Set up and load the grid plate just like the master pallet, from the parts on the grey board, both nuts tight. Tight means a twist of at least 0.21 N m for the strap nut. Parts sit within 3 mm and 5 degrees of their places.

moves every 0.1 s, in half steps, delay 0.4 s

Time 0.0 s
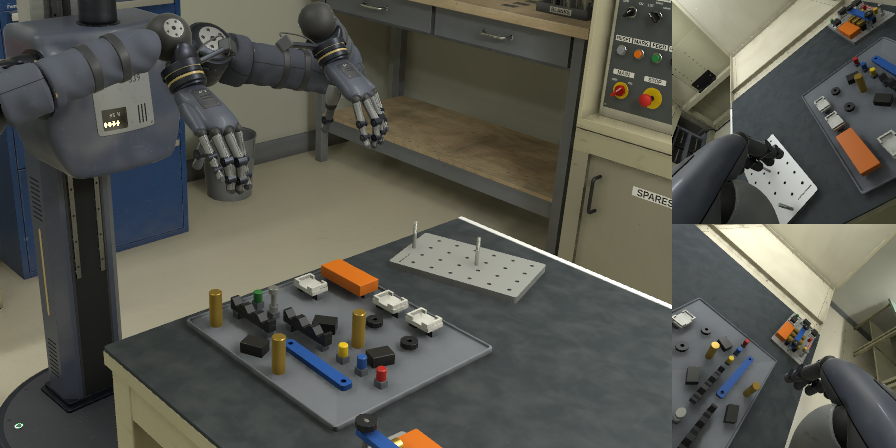C523 R459623582500600500570500429096t515488623i521606624m504606625r487607622l472604602e376593554 L509632661500600500430500571096t515512623i521394624m504394625r488393622l472396602e509626745

hold
B500500502
B500500508
B500500516
B500500524
L500500502 B500500532
R502500502 L500500502 B500500539
L500500502 B500500545
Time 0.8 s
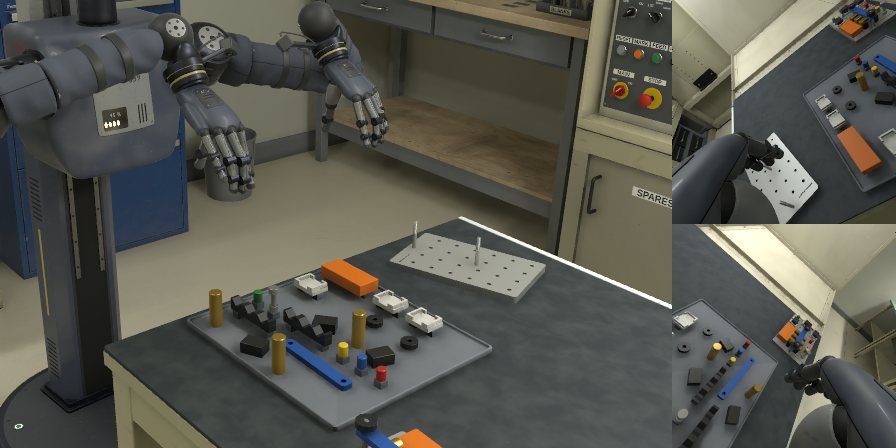C523 R460623583500600500571500430096t515488623i521606624m504606625r487607622l472604602e377593554 L510632663500600500429500570096t515512623i521394624m504394625r488393622l472396602e508626746

L500500502 B500500551
B500500558
B500500563
R500500502 L500500502 B500500567
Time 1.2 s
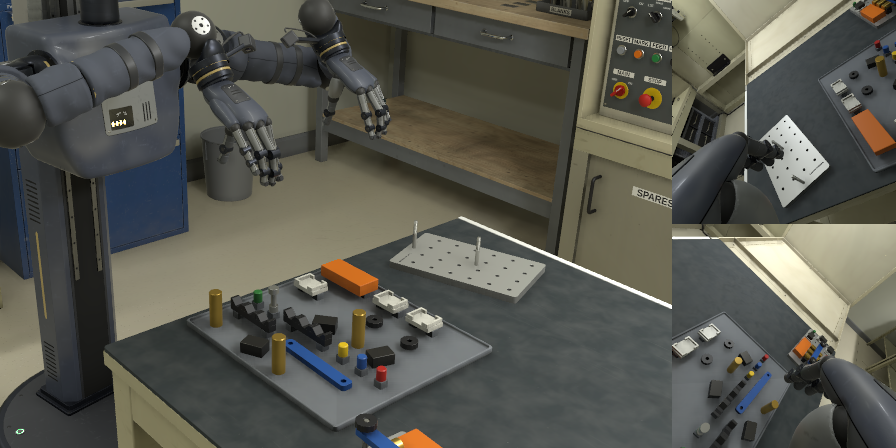C523 R471623592500600500578500438096t515488623i521606624m504606625r487607622l472604602e390593554 L511632676500600500422500562096t515512623i521394624m504394625r488393622l472396602e502626758

B500500571
B500500575
B500500578
B500500580
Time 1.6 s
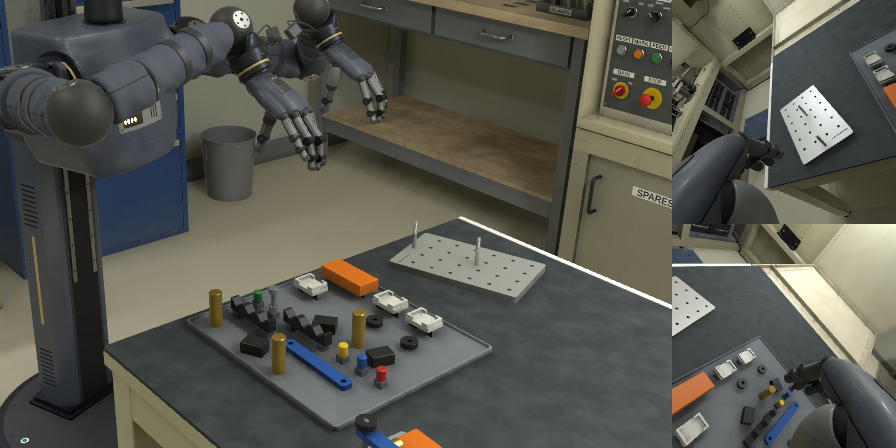C523 R487623610500600500588500453096t515488623i521606624m504606625r487607622l472604602e413593558 L511632700500600500412500547096t515512623i521394624m504394625r488393622l472396602e487626778

B500500581
B500500581
B500500581
B500500580
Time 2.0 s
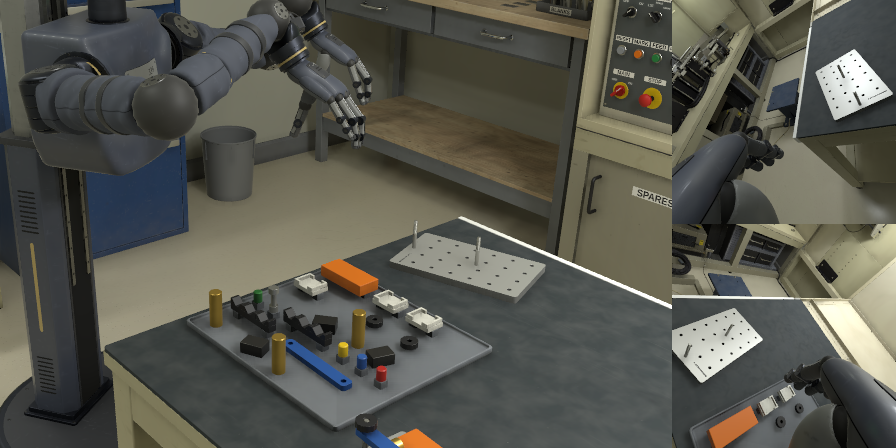C523 R501623636500600500597500475096t515488623i521606624m504606625r487607622l472604602e441593568 L504632730500600500403500525096t515512623i521394624m504394625r488393622l472396602e463626800

B500500578
B500500575
B500500572
B500500567
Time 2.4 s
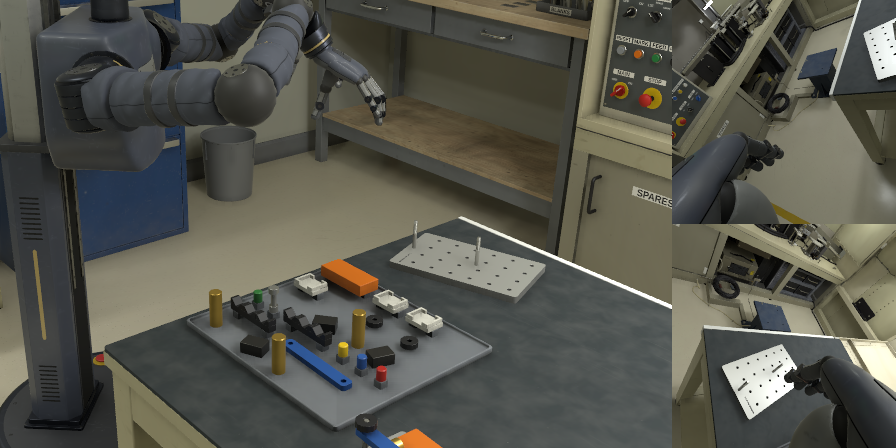C523 R510623667500600500600500500096t515488623i521606624m504606625r487607622l472604602e468593586 L488632759500600500400500500096t515512623i521394624m504394625r488393622l472396602e431626816

B500500563
B500500558
B500500552
B500500545
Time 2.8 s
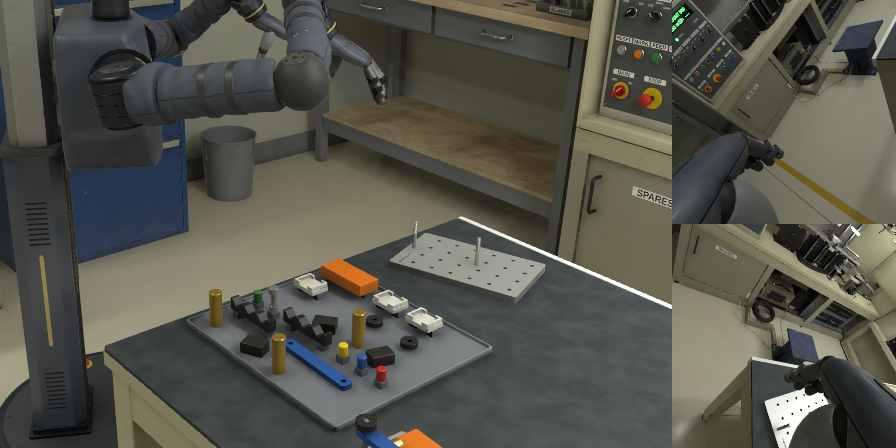C523 R510623697500600500597500523096t515488623i521606624m504606625r487607622l472604602e489593609 L469632781500600500403500477096t515512623i521394624m504394625r488393622l472396602e400626823

B500500538
B500500531
R500498498 L502500498 B500500524
B500500516
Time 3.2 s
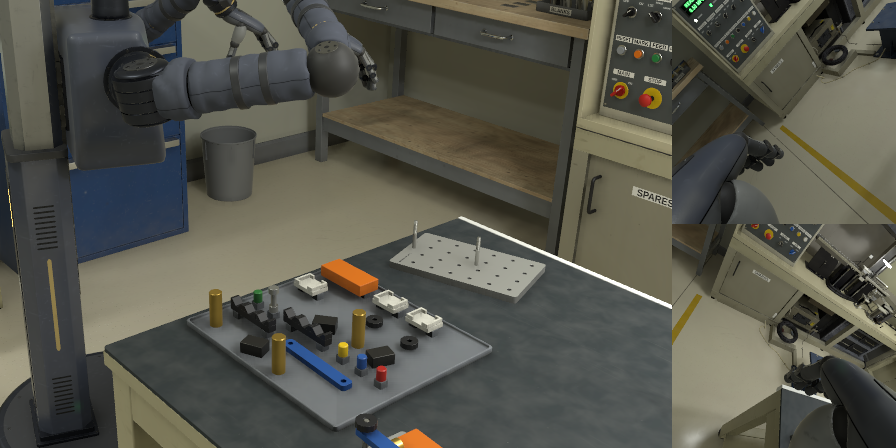C523 R506623719500600500592500539096t515488623i521606624m504606625r487607622l472604602e501593629 L451632794500600500408500461096t515512623i521394624m504394625r488393622l472396602e374626824

R502500496 L502498498 B500500508
B502500499
B508500486
B516500470
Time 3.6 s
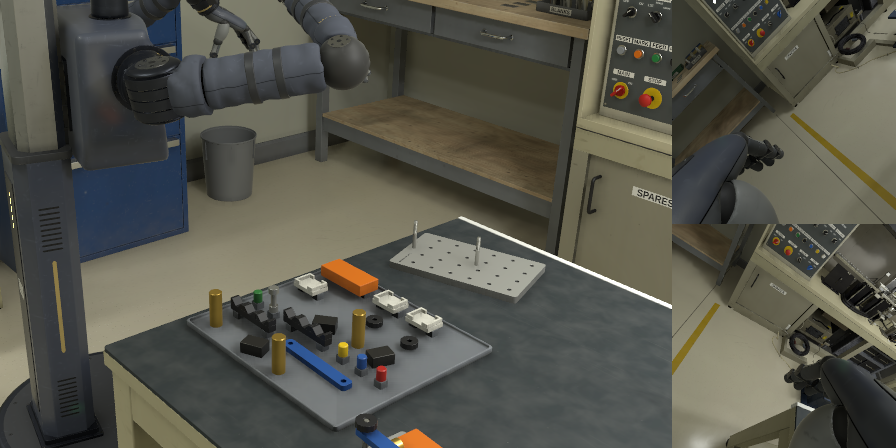C523 R503623729500600500588500547096t515488623i521606624m504606625r487607622l472604602e506593642 L441632800500600500412500453096t515512623i521394624m504394625r488393622l472396602e360626823

L506502500 B524499456
R506504498 B531498444
L506502498 B535498437
L504500498 B538498433
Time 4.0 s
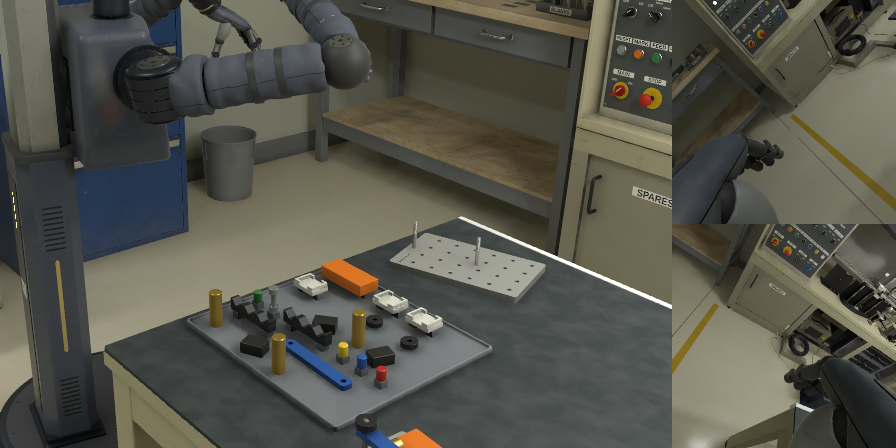C523 R505622728500600500589500546096t515488623i521606624m504606625r487607622l472604602e507593642 L445632799500600500411500454096t515512623i521394624m504394625r488393622l472396602e362626823

R500498498 B539498431
B537498432
B534498437
B530498447
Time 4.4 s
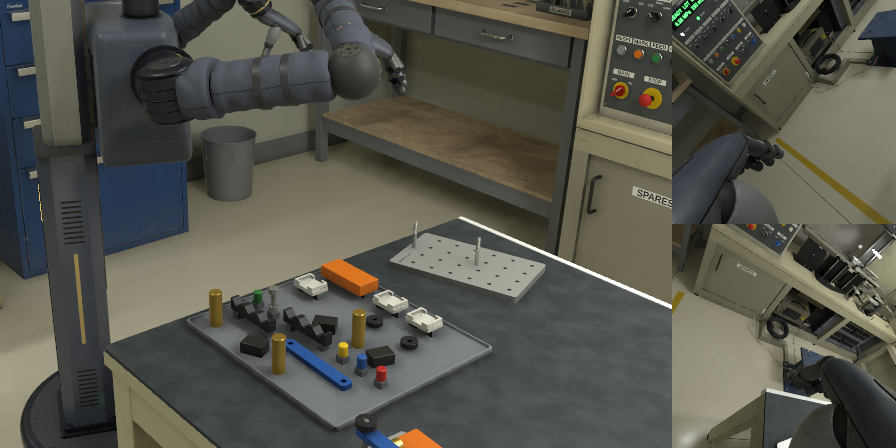C523 R524623711500600500596500529096t515488623i521606624m504606625r487607622l472604602e510593627 L478632792500600500404500471096t515512623i521394624m504394625r488393622l472396602e397626830

B524499459
B515499474
R496498504 L494498504 B507499488
R494498506
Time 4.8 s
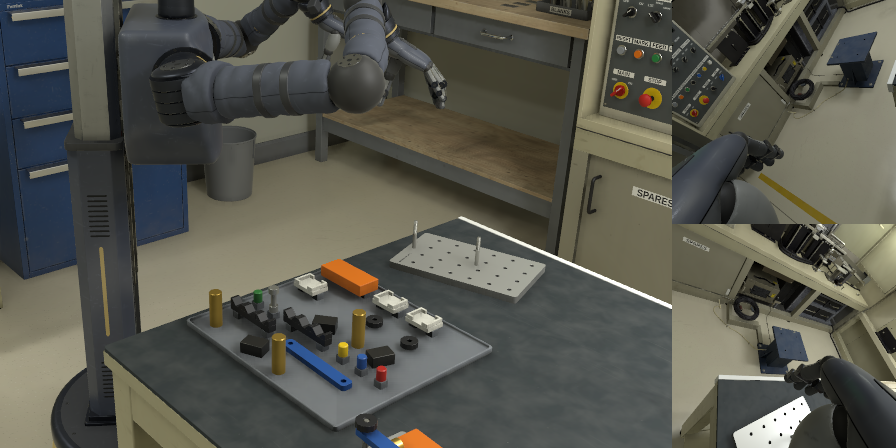C523 R542623688500600500600500509096t515488623i521606624m504606625r487607622l472604602e511593608 L513632777500600500400500491096t515512623i521394624m504394625r488393622l472396602e443626830

R496498504
hold
hold
hold
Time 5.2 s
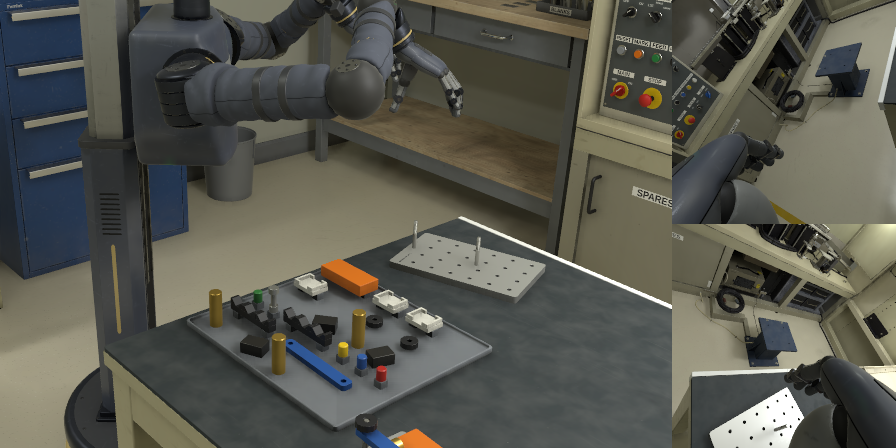C523 R547623680500600500600500502096t515488623i521606624m504606625r487607622l472604602e510593600 L524632771500600500400500497096t515512623i521394624m504394625r488393622l472396602e462626828

L498500500
hold
hold
hold
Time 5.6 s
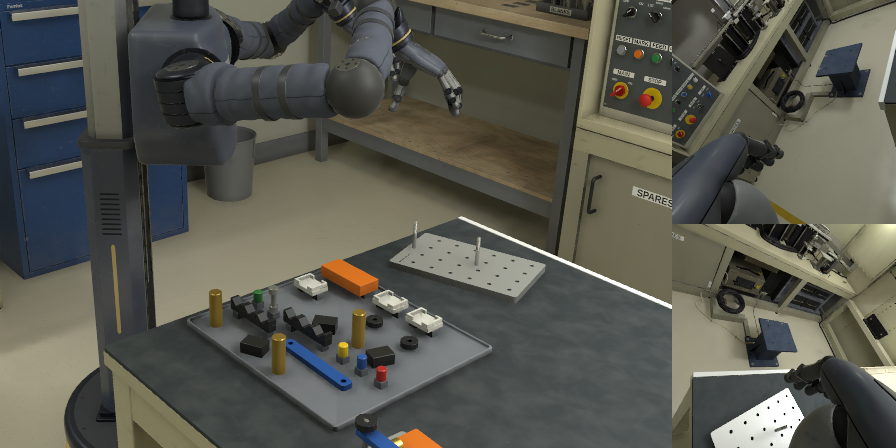C523 R547623680500600500600500503096t515488623i521606624m504606625r487607622l472604602e510593601 L523632771500600500400500497096t515512623i521394624m504394625r488393622l472396602e461626828

hold
R498502500500500502500
R496504500502500504500
R492508498506500508500
R488512499509502512500e493502486
R484514499511502513500e493504488
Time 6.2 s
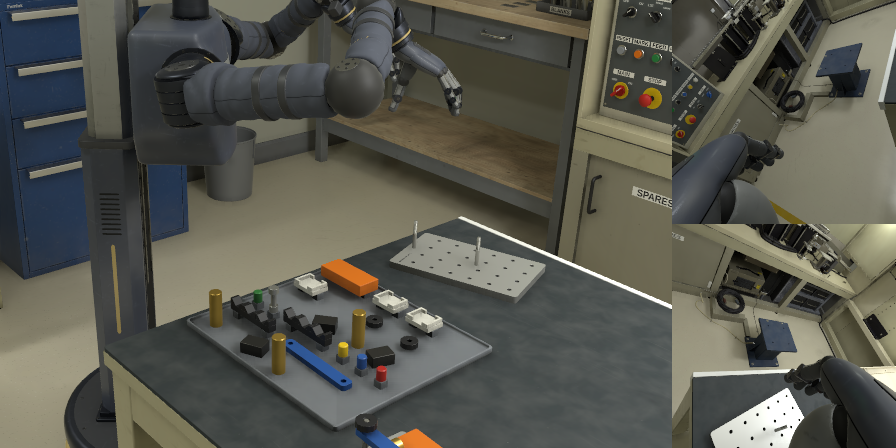C523 R547623680500600500600500503096t515488623i521606624m504606625r487607622l472604602e510593601 L523632771500600500400500497096t515512623i521394624m504394625r488393622l472396602e461626828

R480514499513502515500e491504484
R474518499515502521500e489508479
R470518500517504525500e489510479
R468518500520504527500e487512477
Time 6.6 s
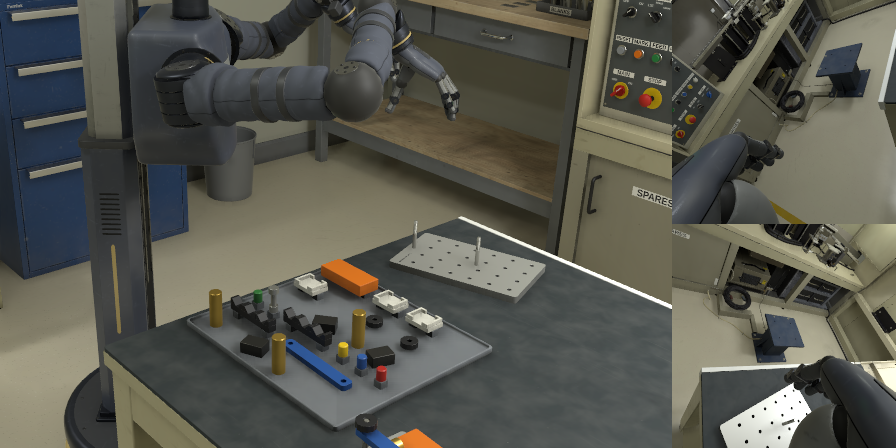C523 R545625680494600504600506502096t515488623i521606624m504606625r487607622l472604602e510594600 L523632771500600500400500497096t515512623i521394624m504394625r488393622l472396602e461626828

R464516502522506531500e484514473
R458514502526508535500e480514469
R456506503528510536500e478516467
R452500505530514538500e476516467
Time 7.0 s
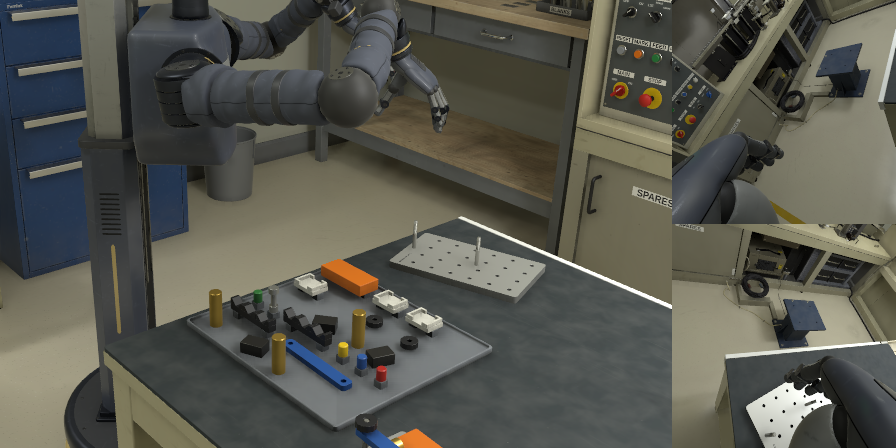C523 R537629681477596517597523502096t515488623i521606624m504606625r487607622l472604602e507596594 L523632771500600500400500497096t515512623i521394624m504394625r488393622l472396602e461626828

R452494505532516542500e474518467
R452486505535516546500e470514466
R456476505537520548500e468518466
R460466504539524552500e464518464
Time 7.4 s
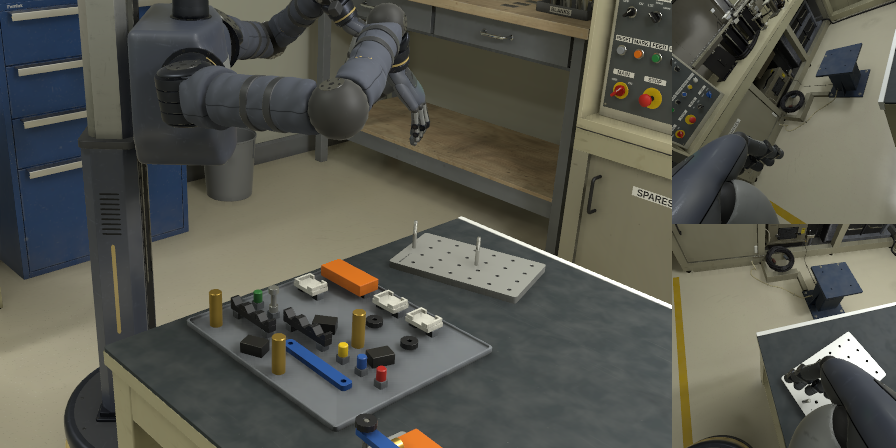C523 R527631682455581538588548502096t515488623i521606624m504606625r487607622l472604602e502600587 L523632771500600500400500497096t515512623i521394624m504394625r488393622l472396602e461626828

R466458502539526556500e462518464
R476448497539528558500e458514464
R486440493541530558500e454512465
R497434488542532562500e452516465
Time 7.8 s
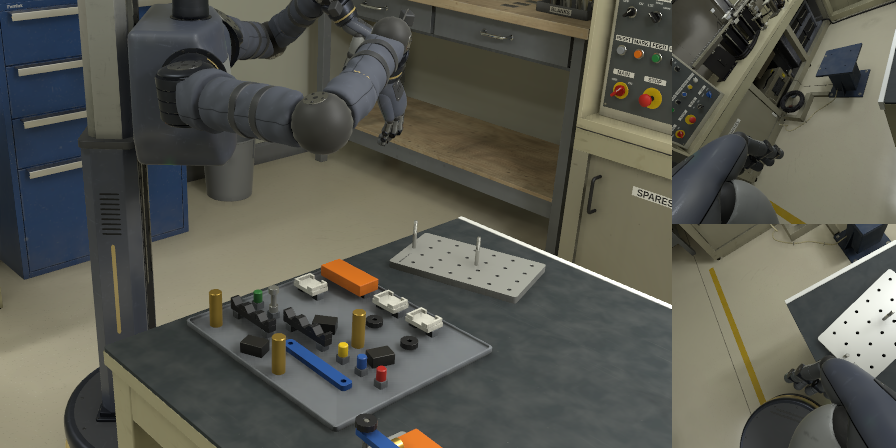C523 R517627684440553560569572506096t515488623i521606624m504606625r487607622l472604602e497603581 L523632771500600500400500497096t515512623i521394624m504394625r488393622l472396602e461626828

R511432479542536566500e448516467
R524432469544538568500e446516467
R536432458544538568500e442512467
R547438447542538570500e440506469
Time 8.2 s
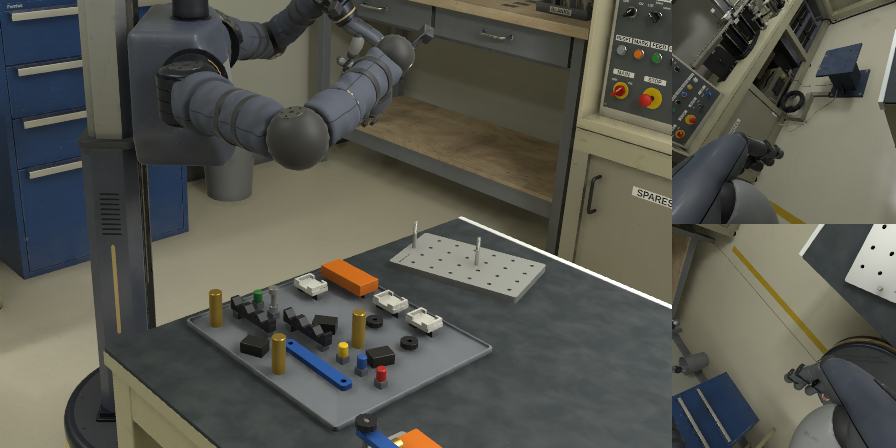C523 R512613684443504582535591520096t515488623i521606624m504606625r487607622l472604602e488606573 L523632771500600500400500497096t515512623i521394624m504394625r488393622l472396602e461626828

R558448437544540574500e438506473
R566458424544540576500e436506476
R569472412544540576500e435504480
R569486404544540576500e433502482
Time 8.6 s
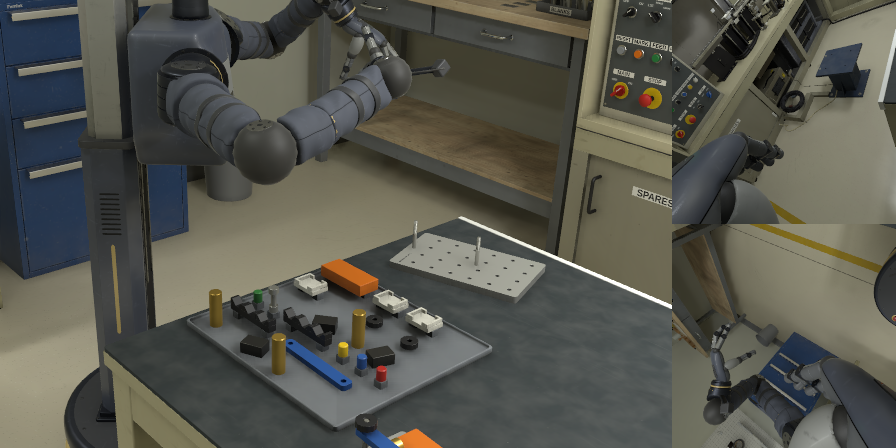C523 R518596678479455587496589545096t515488623i521606624m504606625r487607622l472604602e476609565 L523632771500600500400500497096t515512623i521394624m504394625r488393622l472396602e461626828

R566502396544538576500e433498484
R560518388546538575500
R550534387548538575500
R538548388548536573500
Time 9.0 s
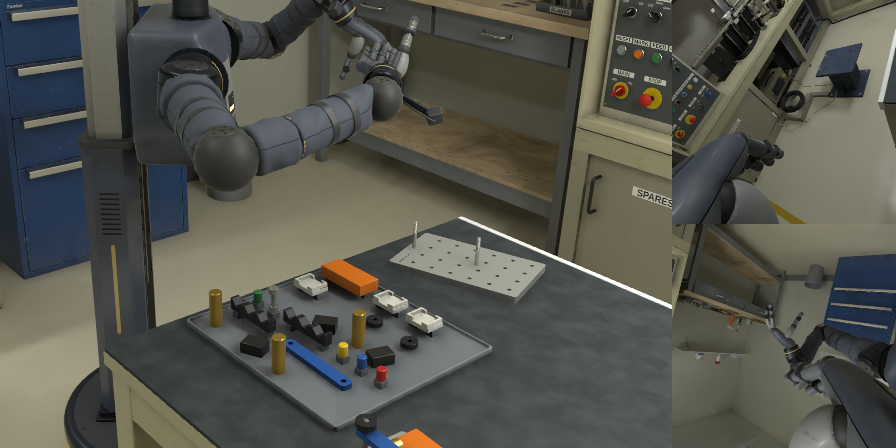C523 R535586661538434565471558576096t515488623i521606624m504606625r487607622l472604602e462609560 L523632771500600500400500497096t515512623i521394624m504394625r488393622l472396602e461626828

R526558388548534571500
R512566391548534569500
R498572396548534567500
R486578403546534567500
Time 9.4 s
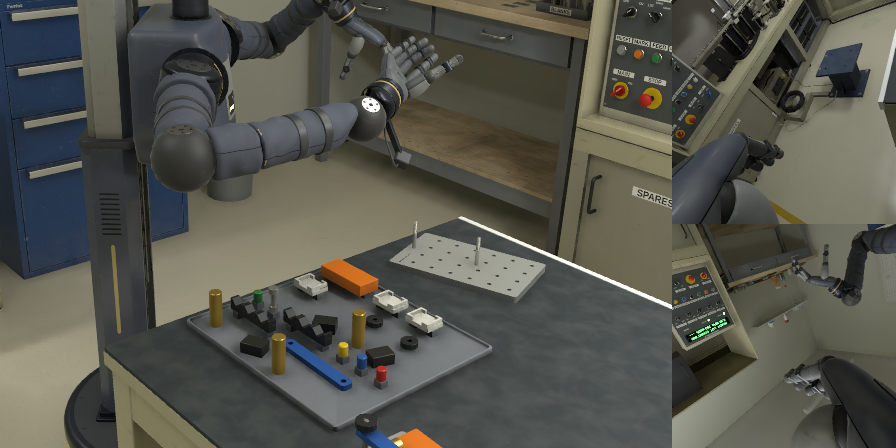C523 R550590636586456526476510596096t515488623i521606624m504606625r487607622l472604602e447608557 L523632771500600500400500497096t515512623i521394624m504394625r488393622l472396602e461626828

R473582409544532566500
R459586414542532564500
R447588417536532564500e445482515
R436582426530530564500e447494513
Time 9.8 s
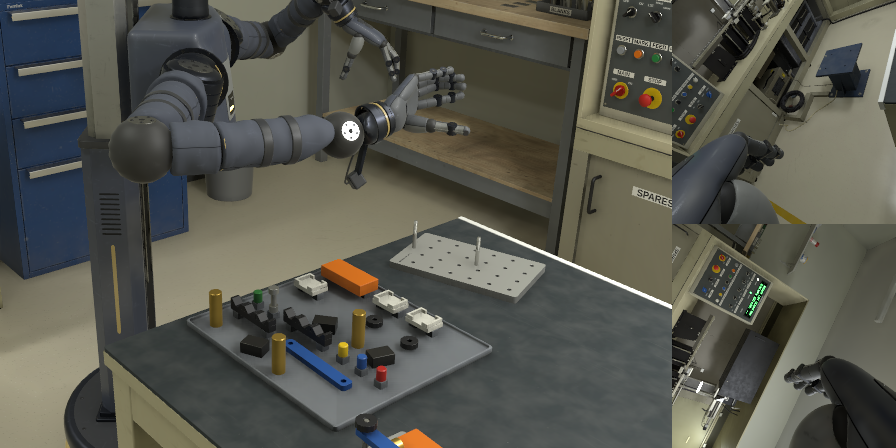C523 R554607610600506494508469595096t515488623i521606624m504606625r487607622l472604602e433605557 L523632771500600500400500497096t515512623i521394624m504394625r488393622l472396602e461626828

R428574440523522559500
R427562452517516553500
R430552466515510547500
R432542474512506541500
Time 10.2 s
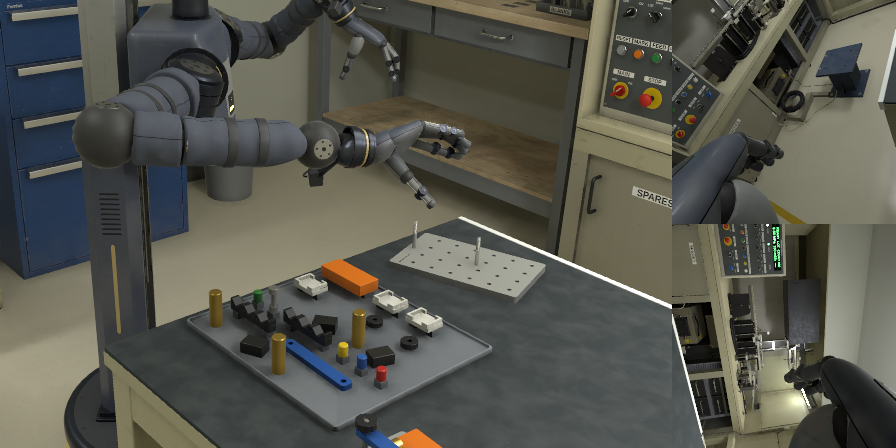C523 R545628590580557480549457575096t515488623i521606624m504606625r487607622l472604602e420601559 L523632771500600500400500497096t515512623i521394624m504394625r488393622l472396602e461626828

R433534480510502537500e476502509
R437526486508498534500e480506507
R441520489508496530500e482500507
R446516493510496527500e482496507
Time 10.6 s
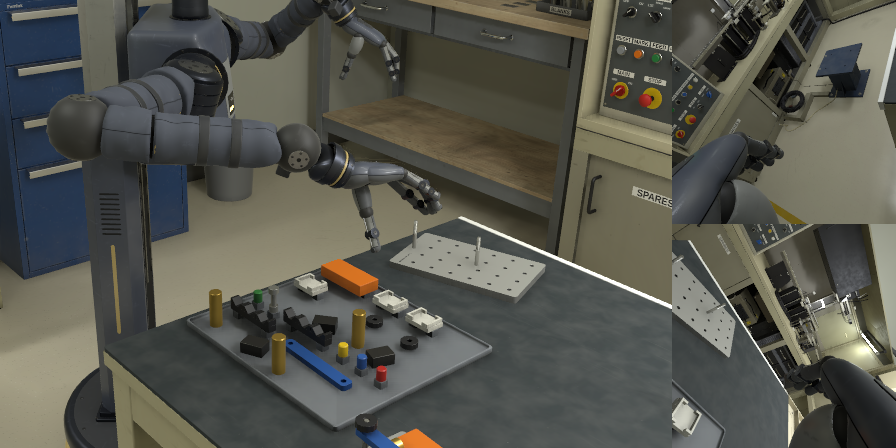C523 R528644579547586482574473562096t515488623i521606624m504606625r487607622l472604602e411599562 L523632771500600500400500497096t515512623i521394624m504394625r488393622l472396602e461626828

R450510497509496524500e486500507
R454506499507494520500e490506505
R460504498507494518500
R466504500507496514500
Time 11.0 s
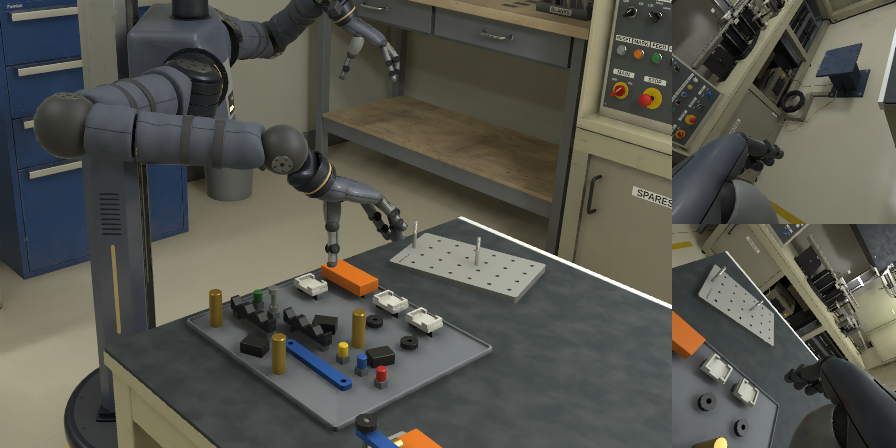C523 R513651576523597489578488561096t515488623i521606624m504606625r487607622l472604602e406599564 L523632771500600500400500497096t515512623i521394624m504394625r488393622l472396602e461626828

R470504502507496512500
R478500501505496510500
R484500501504498508500
R488500501
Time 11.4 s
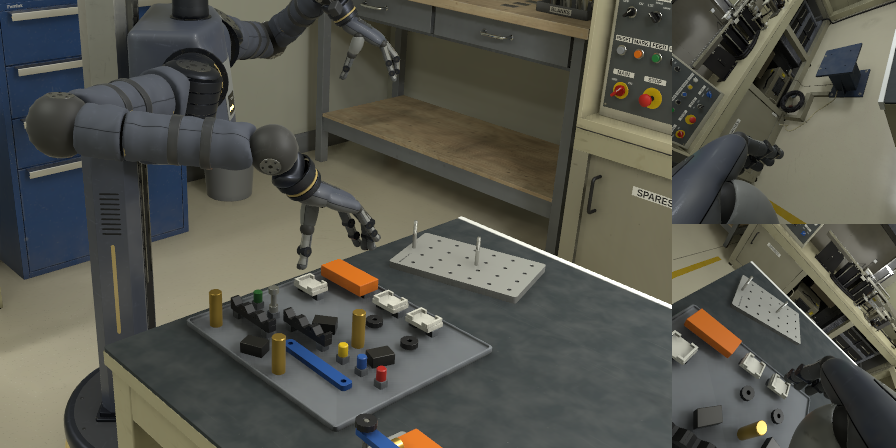C523 R502652575508600495577497564096t515488623i521606624m504606625r487607622l472604602e403600565 L523632771500600500400500497096t515512623i521394624m504394625r488393622l472396602e461626828

hold
hold
hold
hold
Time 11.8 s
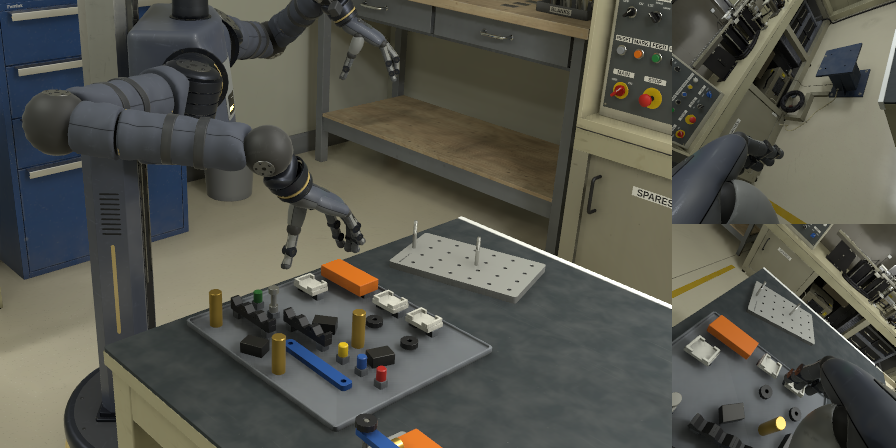C523 R496653576501600500575500566096t515488623i521606624m504606625r487607622l472604602e402599566 L523632771500600500400500497096t515512623i521394624m504394625r488393622l472396602e461626828

hold
Rr500499500
Ri501500500m501500500r500482501l500494503
Ri502500500r501452490l503467506
Ri502500500m502500500r502439461l507441489
Rr502458450l507445460
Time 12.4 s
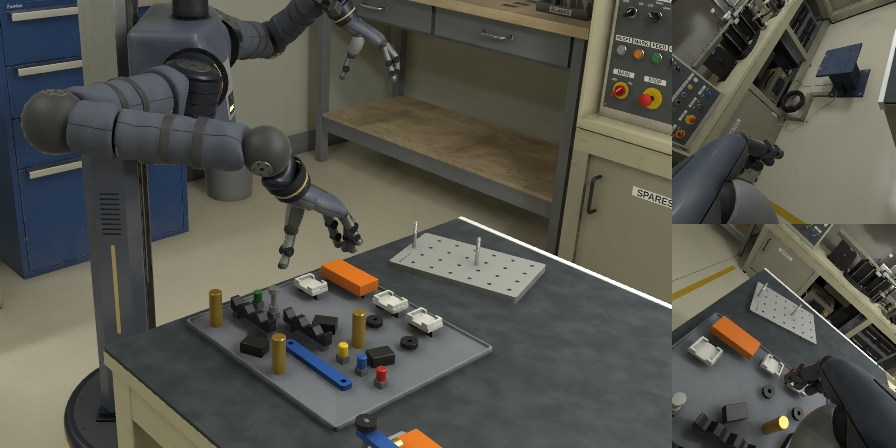C523 R496653576500600500575500566096t515488623i521606624m504606625r487607622l472604602e401599566 L523632771500600500400500497096t515512623i521394624m504394625r488393622l472396602e461626828

Rr501485460l502473456
Rl501496471
Rl500500492
R500502500t500503501i500494501m500497500r501500497l501500496
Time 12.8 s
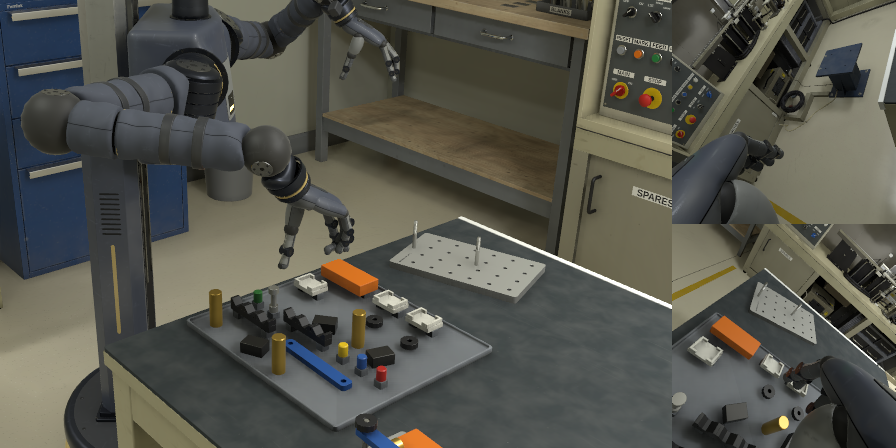C523 R496653576500600500575500566096t515488623i523606624m506606625r489546596l477553600e401599566 L523632771500600500400500497096t515512623i521394624m504394625r488393622l472396602e461626828

R500512500t500511501i500485501m500488500
R500528500t500512501i501486501m500488500r500500499
R500552500t500512500i501489500m500488500
R500570500500498502500t500511500i500489500m500488500
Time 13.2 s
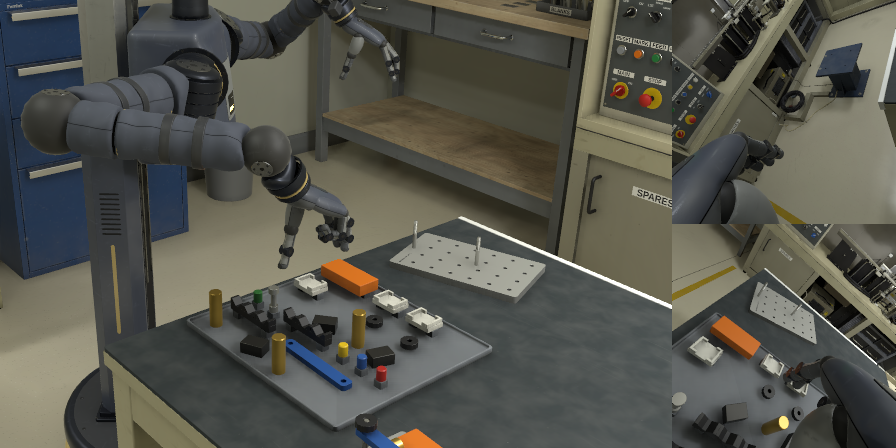C523 R496653576500600500575500566096t515488623i523605624m506606625r490540568l478538562e401599566 L523632771500600500400500497096t515512623i521394624m504394625r488393622l472396602e461626828

R500576500t500513500i500489500m500488500
R500572500t500513500i500489500m500488500e516516491
R500554500t500511500i500488500m500488500
R500534500t500510500i500488500m500488500
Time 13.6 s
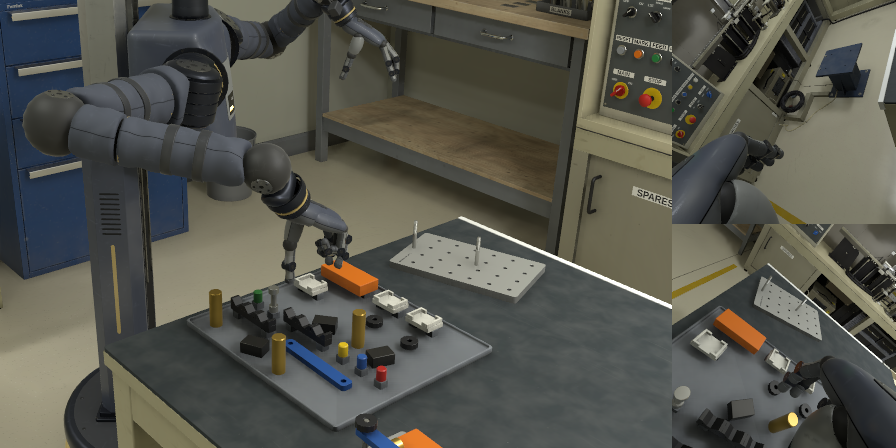C523 R496662576500600500575500566072t515502624i524588626m506591625r490540566l479539560e402599565 L523632771500600500400500497096t515512623i521394624m504394625r488393622l472396602e461626828

R500518500t500509500i500494500m500490500
R500504500t500508500i500496500m500495500
Rt500503500m500497500
hold
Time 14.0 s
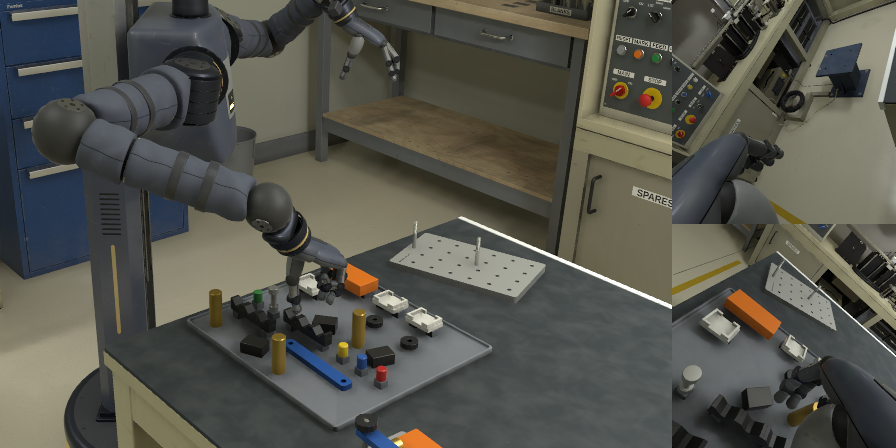C523 R496676576499600500575501566041t515517624i524572626m506575625r490540566l479539560e406602563 L523632771500600500400500497096t515512623i521394624m504394625r488393622l472396602e460625828

R500502500t500501500
R500512502502500500500t500502500
R500524502502502498500
R500534500
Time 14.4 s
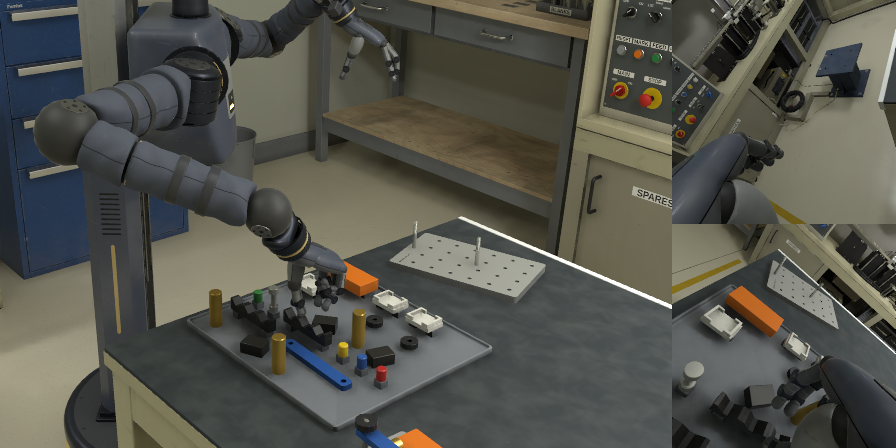C523 R496677576499600500575501566027t515525625i524567626m506568625r490540566l479539560e406602563 L523632771500600500400500497096t515512623i521394624m504394625r488393622l472396602e460625828

R500540500
R500534500
R500524500
R500512500
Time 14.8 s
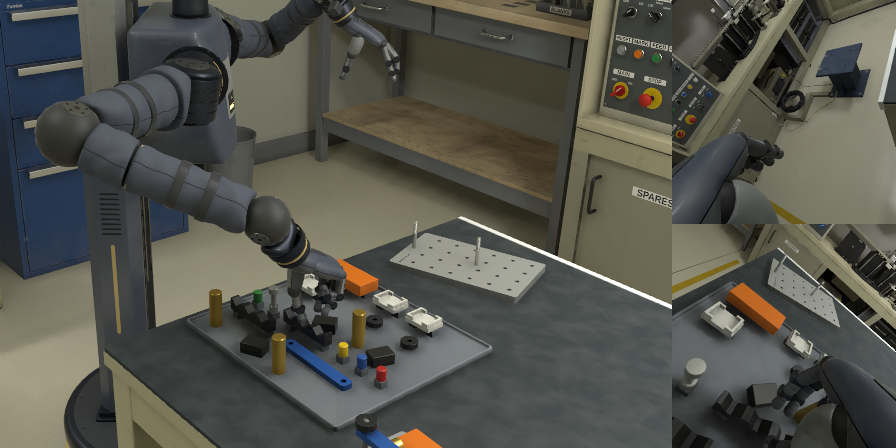C523 R496681576500600501575499566025t515527625i524566626m506567625r490540566l479539560e407603563 L523632771500600500400500497096t515512623i521394624m504394625r488393622l472396602e460625828

hold
hold
Rt500505500i500494500m500495500
hold
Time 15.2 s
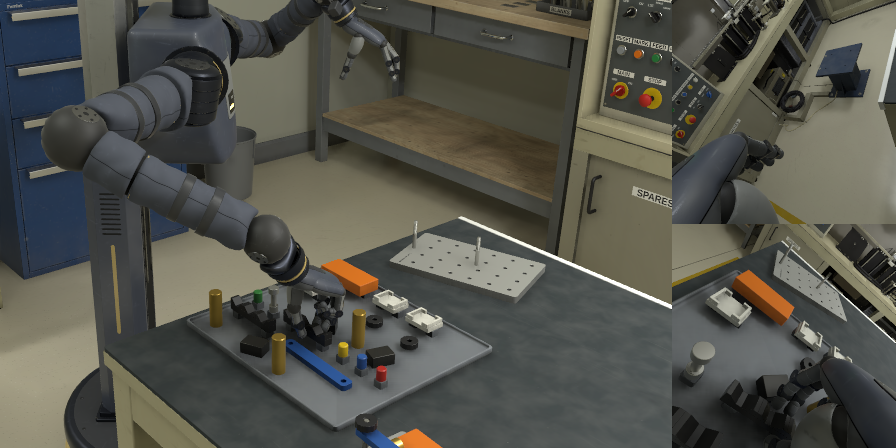C523 R496687576500600501575499566025t515527625i524566626m506567625r490540566l479539560e409604562 L523632771500600500400500497096t515512623i521394624m504394625r488393622l472396602e460625828

Rt500505500i500493500m500495500
Rt500505500i500493500m500495500
Rt500501500i500498500m500495500
Ri499499499m500494500
Rt500510497i499493497m500497498r500500499l500500499
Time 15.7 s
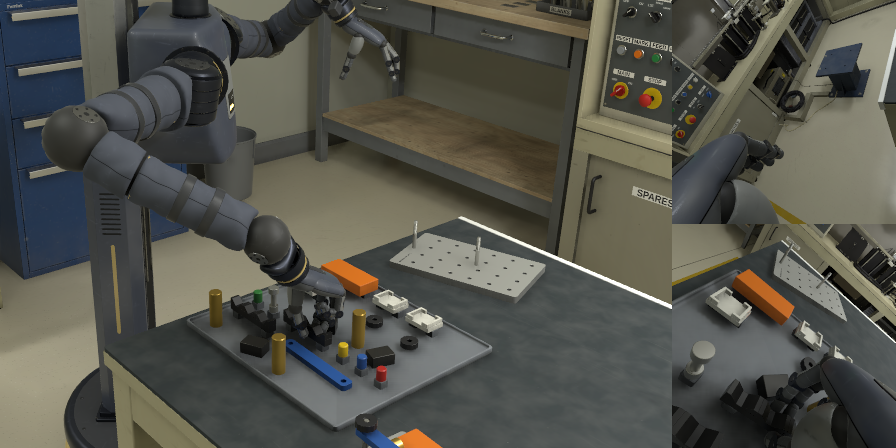C523 R496687576500600501575499566016t515531625i524561626m506563625r490540566l479539560e410604562 L523632771500600500400500497096t515512623i521394624m504394625r488393622l472396602e460625828

Rt501519494i498488496m500494496r500500497l500500498
Rt502526490i497485495m499490494l501500497
Rr500500497
R500492500r500500497l501501497
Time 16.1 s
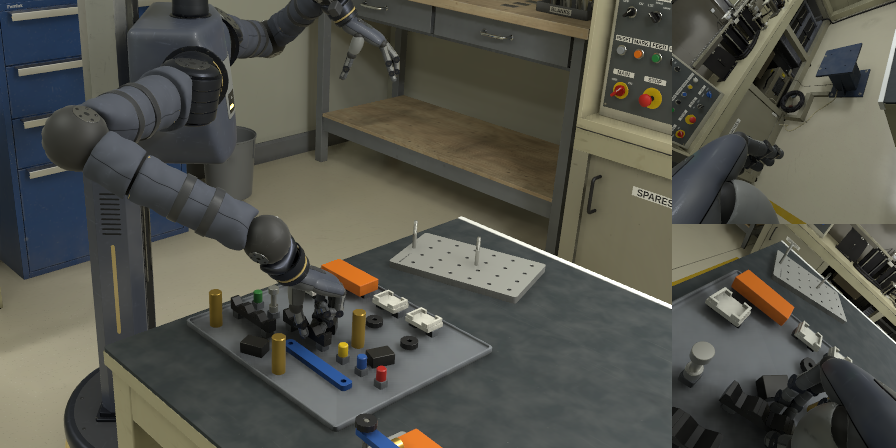C523 R496687576500600501575499566013t515531625i524559626m506559626r490540566l479539560e410604562 L523632771500600500400500497096t515512623i521394624m504394625r488393622l472396602e460625828

R500478500m500490495r500500497
R502458502r500500497l500500498
R509436510500498500500r500501497l500500498
R524426529
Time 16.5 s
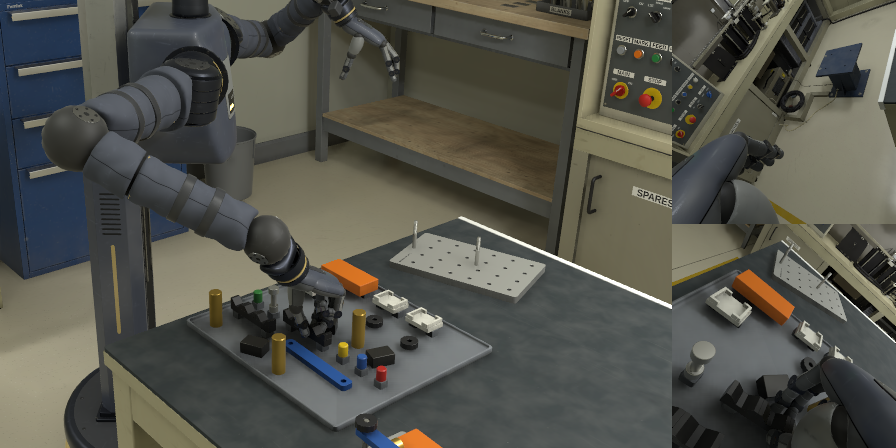C523 R496687576500600501575499566010t515533624i523559626m505559625r490540563l479539557e410604562 L523632771500600500400500497096t515512623i521394624m504394625r488393622l472396602e460625828

R547430551500496502500r500501498l500501498
R564446572500492502500
R575470584500490500500
R579488590500490500500r500501499l500501499
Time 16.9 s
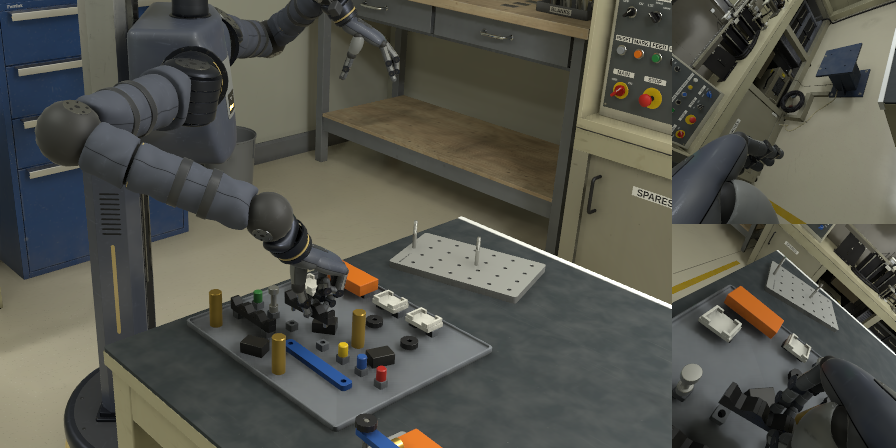C523 R497676578501600501575499566010t515533624i523558626m506559625r490541559l479540554e407602563 L523632771500600500400500497096t515512623i521394624m504394625r488393622l472396602e461625828

R579500592500488500500
R579506592500488498500
R579510590500486498500t503524491r499501499
R579510590502486500500
